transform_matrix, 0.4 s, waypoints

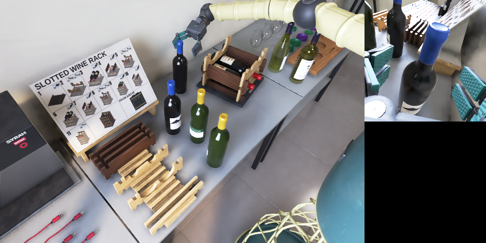R 953 -245 1045, -13 91 -39, 99 14 0, 100. Base. Camera 276 491 1708, 43 -46 -77, -73 -68 0
matrix: -0.053 0.990 -0.130 0.953 0.384 0.141 0.912 -0.245 0.922 -0.002 -0.388 1.045; gripper: 0.100
base: 0.000 0.000 0.000

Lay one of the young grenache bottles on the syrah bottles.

matrix: -0.057 0.990 -0.130 0.948 0.388 0.142 0.911 -0.209 0.920 0.001 -0.392 0.928
